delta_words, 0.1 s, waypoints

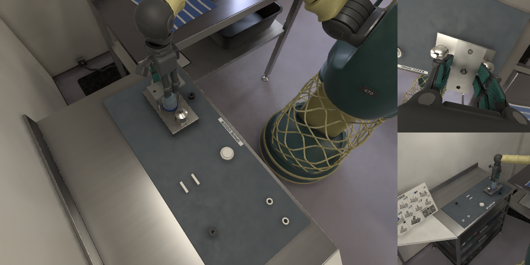R -94 592 447, 0 100 0, -58 0 82, 53. Camera 755, 1 90 43, 100 -2 0

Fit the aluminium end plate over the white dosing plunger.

R down 1 tipaway 0 close 10
